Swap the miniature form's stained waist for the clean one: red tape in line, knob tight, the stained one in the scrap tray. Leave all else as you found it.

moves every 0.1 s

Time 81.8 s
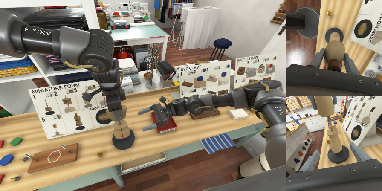C544 R494628331406526477476500597091e610574323 L470603325500600500474500596056e417511299

hold
L500500500
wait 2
L500509500
L499519501
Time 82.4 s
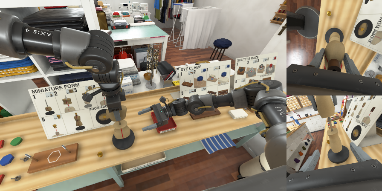C544 R494628331406526477476500597091e609574323 L470604325500600500473500596056e417512300

L499522501
L500518501
L500515500e501509504
L500514500e501507503
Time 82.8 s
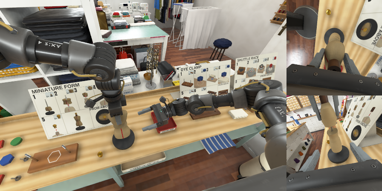C544 R494628331406526477476500597091e610574323 L469612325500600500473500596056e418517303

L500514500e501508503
L501515500e501509504
L501513500e500510504
L500509499e499505502
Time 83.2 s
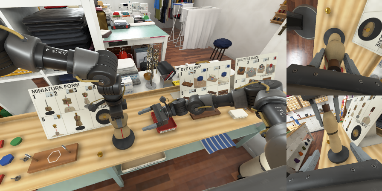C544 R494628331406526477476500597091e610574323 L470618325500600500473500596056e419521304

L499505499
hold
L500500500
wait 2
L500500500500500499526
